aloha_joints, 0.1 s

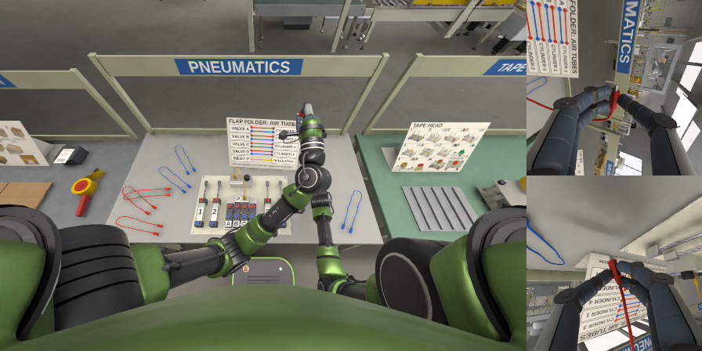R joints 5 -11 91 -22 -20 -94, 564 -208 83, 65 43 -63, -57 82 -2, 4, tips 0 -10 145, 12 12 147, -12 9 146. L joints -56 16 116 -85 -51 -127, 550 -128 543, 95 0 -31, 31 0 95, 8, tips 0 12 145, 12 -12 146, -12 -12 146. Torso joints 798. Base. Head 0 60. Camera 100 -2 937, 50 0 -87, 0 -100 0
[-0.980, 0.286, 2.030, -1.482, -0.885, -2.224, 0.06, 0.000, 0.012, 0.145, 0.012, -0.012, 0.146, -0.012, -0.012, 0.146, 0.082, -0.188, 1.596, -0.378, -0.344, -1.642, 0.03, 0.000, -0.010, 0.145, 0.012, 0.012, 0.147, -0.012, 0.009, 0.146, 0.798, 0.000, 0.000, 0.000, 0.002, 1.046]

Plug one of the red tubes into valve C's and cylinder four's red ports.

[-0.965, 0.217, 2.095, -1.462, -0.878, -2.162, 0.00, 0.000, -0.002, 0.138, 0.012, 0.001, 0.141, -0.012, 0.001, 0.140, 0.080, -0.210, 1.706, -0.411, -0.350, -1.695, 0.00, 0.000, 0.006, 0.137, 0.012, -0.003, 0.141, -0.012, -0.002, 0.141, 0.798, 0.000, 0.000, 0.000, 0.002, 1.046]
